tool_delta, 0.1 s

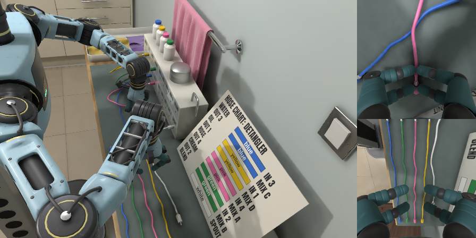R -28 683 481, 0 100 0, 94 0 34, 24, tips 19 -20 109, 19 20 109, -19 20 109, -19 -20 109. L -93 794 849, -2 100 0, 31 0 95, 0, tips 19 7 109, 19 -9 109, -19 -11 107, -19 10 107. Base. Camera 1590, 7 69 72, 99 -10 0

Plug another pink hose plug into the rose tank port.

R500500500t500500500i500501499m500500500r500499499 L500499500500500500520t500511500i500489499m500491502r500510502 B500500500
